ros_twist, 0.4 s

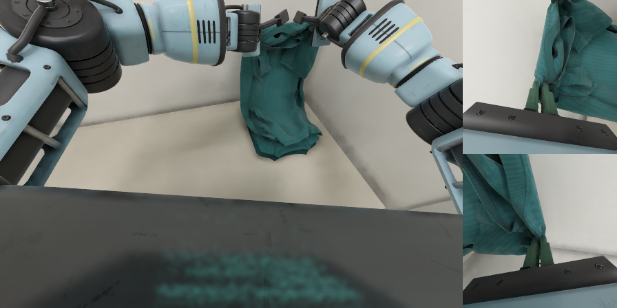R 828 -236 1157, 94 -2 -35, 35 13 93, 5. L 754 -36 1158, 93 -20 -32, -35 -13 -93, 7. Base. Camera 140 5 1374, 53 4 -85, 7 -100 0

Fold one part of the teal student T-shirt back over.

right_twist: {linear: {x: 0.059, y: 0.022, z: -0.087}, angular: {x: 0.05, y: -0.14, z: -0.01}}
right_gripper: {position: 0.000}
left_twist: {linear: {x: 0.058, y: 0.023, z: -0.088}, angular: {x: 0.05, y: -0.14, z: 0.00}}
left_gripper: {position: 0.006}
cmd_vel: {linear: {x: 0.000, y: 0.000}, angular: {z: 0.000}}
